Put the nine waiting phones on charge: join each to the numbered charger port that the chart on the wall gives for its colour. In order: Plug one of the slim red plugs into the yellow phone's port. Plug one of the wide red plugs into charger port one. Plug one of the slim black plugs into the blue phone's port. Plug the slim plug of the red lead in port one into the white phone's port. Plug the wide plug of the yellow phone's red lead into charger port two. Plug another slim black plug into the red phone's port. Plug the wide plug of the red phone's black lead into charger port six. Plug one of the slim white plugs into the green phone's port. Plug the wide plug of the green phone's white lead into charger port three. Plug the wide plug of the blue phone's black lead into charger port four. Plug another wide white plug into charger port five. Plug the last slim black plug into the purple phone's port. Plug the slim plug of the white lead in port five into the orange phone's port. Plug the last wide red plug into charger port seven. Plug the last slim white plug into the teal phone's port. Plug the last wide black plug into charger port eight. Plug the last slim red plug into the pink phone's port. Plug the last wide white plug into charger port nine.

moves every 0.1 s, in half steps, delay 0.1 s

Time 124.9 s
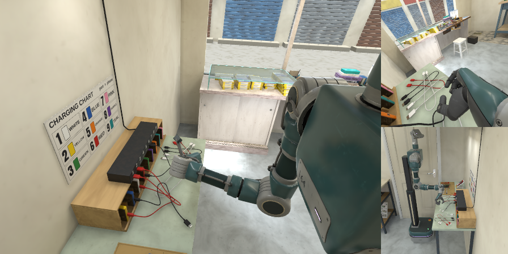C533 R500661433467566567593508537010t518529606i517566608m506543574r490541566l479539560e567631358

R504540479476562489500
R501540482475558491500
R502534486479552496500
R504528492483544498500
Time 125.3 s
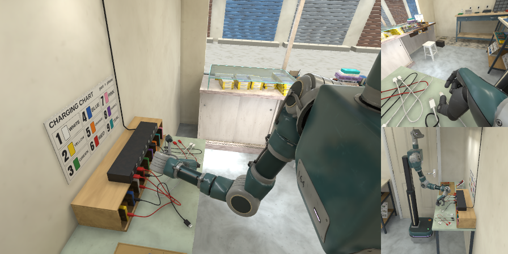C533 R502670430502578562600503494011t518529606i517566608m506543574r490541566l479539560e544627357

R505526496486532498500
R502524499487522500500
R502514499
hold
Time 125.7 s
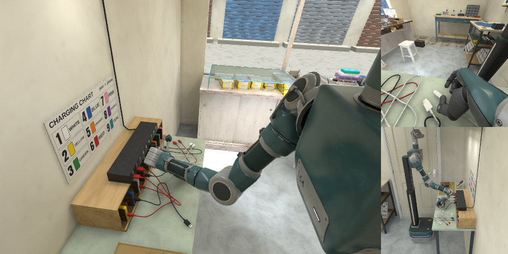C533 R503677429517584551595499470010t518529606i517566608m506543574r490541566l479539560e533622362

hold
hold
R505508503t500499500
R507518509
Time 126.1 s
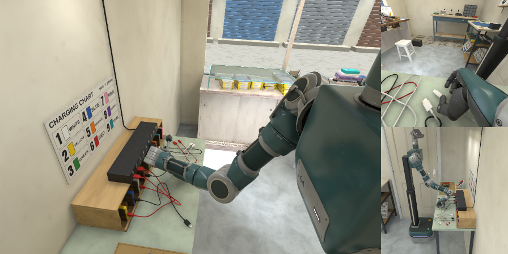C533 R503677429517585550595499468010t518529606i517566608m506543574r490541566l479539560e532622362

R509522511
R506520508500500503500
R507516505
R507510505
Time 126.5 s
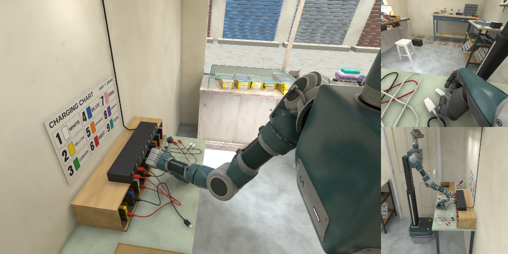C533 R504681431517585550595500468011t518528606i517566608m506543574r490541566l479539560e532621364

R505504506
R506502508i500501500
hold
R504502502
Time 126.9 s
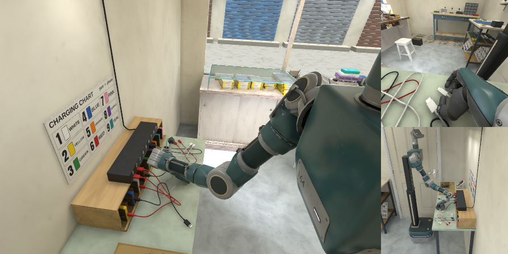C533 R504683432516585550595500468011t518528606i517565607m506543574r490541566l479539560e532621366

hold
hold
Rt500499501
Rt500504501i500496501
hold
